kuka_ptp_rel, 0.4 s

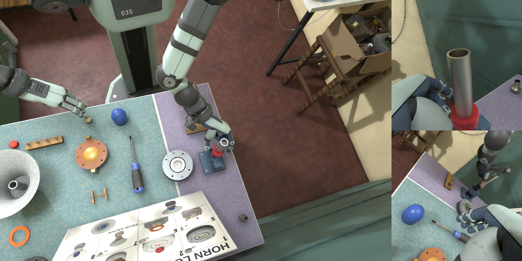R joints 155 2 -56 133 -65 -30 -82, 336 -283 199, 0 0 -100, 48 88 0, 81, tips 13 -10 103, 18 89 104, 3 89 105, -11 90 102. L joints 123 -14 35 96 64 11 101, 588 84 123, 64 -20 -74, -31 -95 0, 33, tips 13 -8 104, 13 -70 105, 6 -37 62, -8 -34 55. Torso joints 680. Base. Camera 713 -121 807, -28 22 -93, 38 92 10

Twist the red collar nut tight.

R: PTP_REL {A1 0.08, A2 -0.08, A3 -0.01, A4 0.06, A5 -0.01, A6 -0.03, A7 0.04}
L: PTP_REL {A1 -3.52, A2 -3.61, A3 1.62, A4 -8.85, A5 7.59, A6 -8.26, A7 2.81}
L: GRIP(33.4)
